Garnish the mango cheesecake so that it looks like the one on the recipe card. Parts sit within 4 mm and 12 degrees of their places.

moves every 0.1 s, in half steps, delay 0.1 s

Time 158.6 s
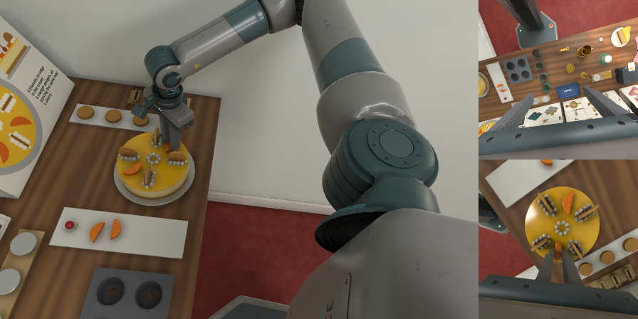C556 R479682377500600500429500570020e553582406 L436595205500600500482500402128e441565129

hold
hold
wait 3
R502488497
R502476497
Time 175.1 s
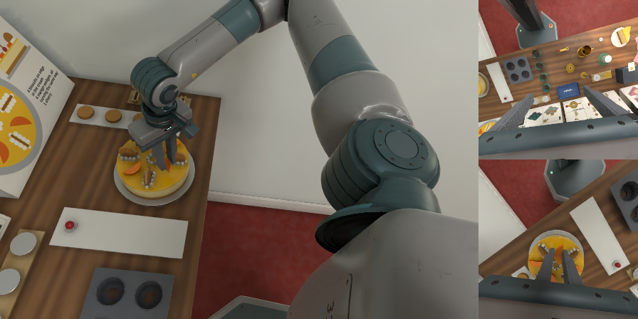C556 R478673354500600499426500433020e542581405 L436595205500600500482500402128e441565129

R504556498502500501500
R504542498
R504526498
hold
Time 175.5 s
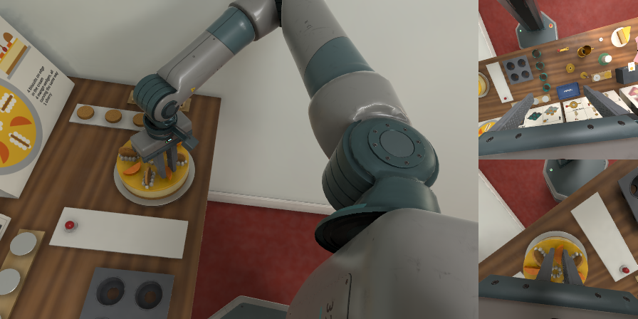C556 R479681354500600500426500433020e540584404 L436595205500600500482500402128e441565129

R501504498500500500508
hold
hold
R503498499
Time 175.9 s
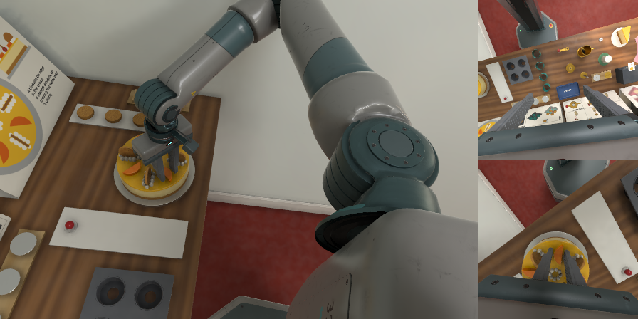C556 R478683354500600500426500433028e540584404 L436595205500600500482500402128e441565129

hold
hold
R503486499e497488501
R501472498
R500442500
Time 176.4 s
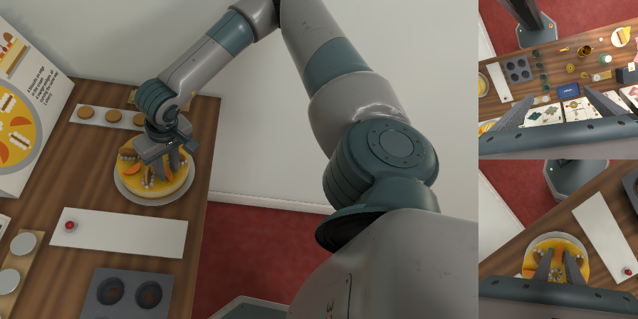C556 R479682354500600500426500433028e540584404 L436595205500600500482500402128e441565129

R498420499
R493420496
R485436489500498500500
R468464479
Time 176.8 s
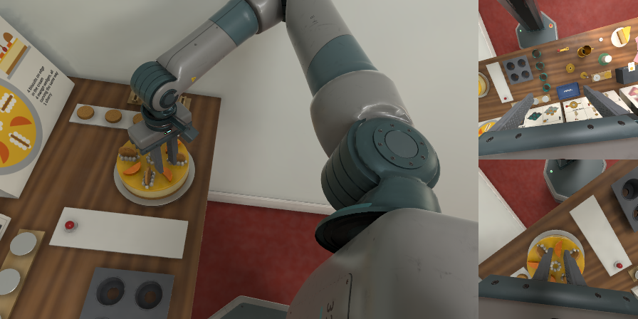C556 R478671354500600500426500433028e542580405 L436595205500600500482500402128e441565129

R444482465500496500500
R416494449500494500500
R393496433500492500500e359494464
R377498424500492500500e345494452
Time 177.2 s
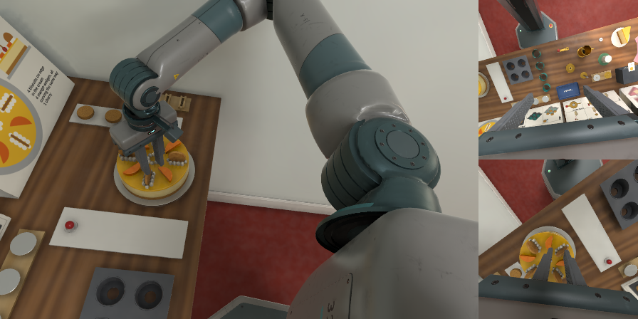C556 R469668349500600500428500431028e534579403 L436595205500600500482500402128e441565129

R371500420500492500500e343492444
R366500420500492500500
R365502422501492503500
R366516420501492503500
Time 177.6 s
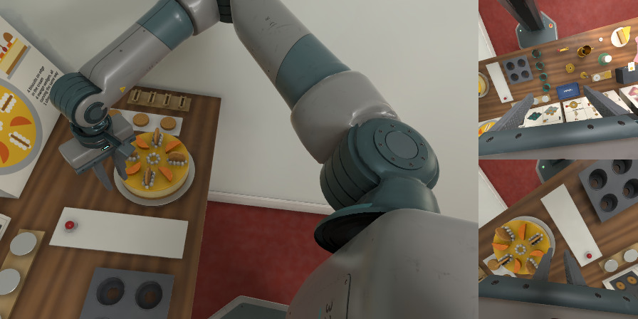C556 R446669336501600500431501428028e505578393 L435595205500600500482500402128e441565129

R371536420501492503500
R385560427499492502500
R404576438
R430586457499494502500
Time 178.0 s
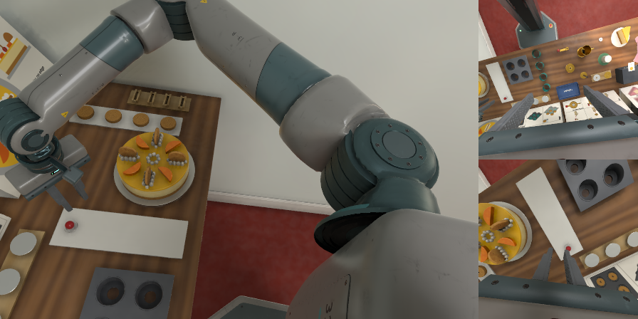C556 R429675326501600500434501425028e490581383 L435595205500600500482500402128e441565129

R455586474501496503500e452548451
R477568489
R493546496
R498524499
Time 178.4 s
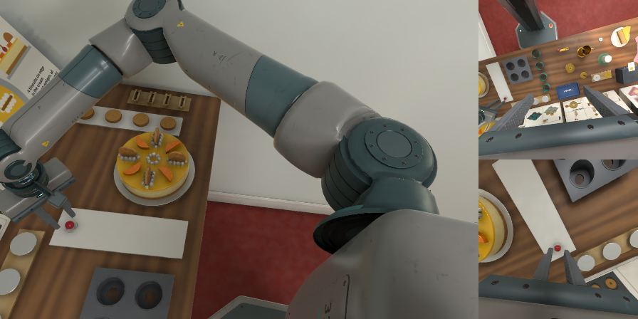C556 R421688321501600500435501424028e480589374 L435595205500600500482500402128e441565129

hold
hold
hold
hold
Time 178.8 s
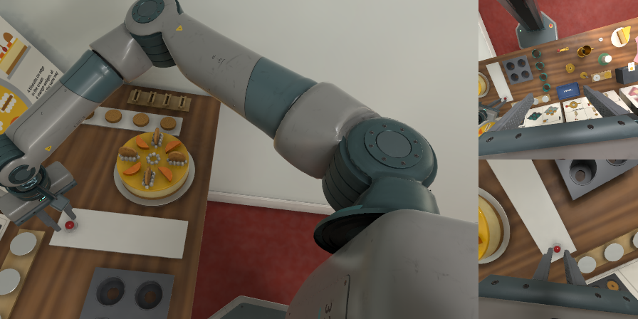C556 R421689321500600500435500424028e480590374 L435595205500600500482500402128e441565129

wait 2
R503510502
R505524503
R507534504
R506538501
R504532500
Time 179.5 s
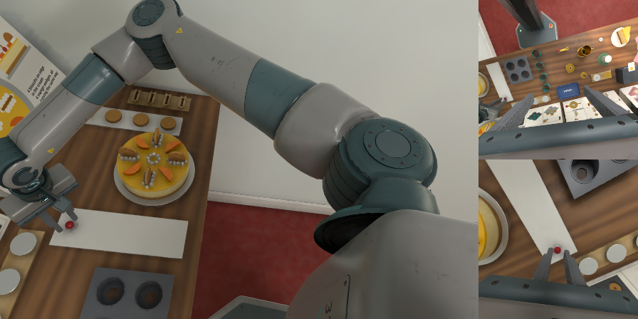C556 R422693322500600500435500424028e480592373 L436595205500600500482500402128e441565129

R503522499
hold
R503504499
hold
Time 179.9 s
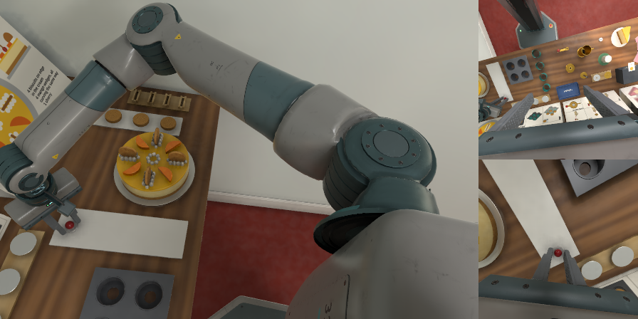C556 R422697322500600500435500424028e480594373 L435595205500600500482500402128e441565129

R503500499500500500488
hold
R502498501
hold
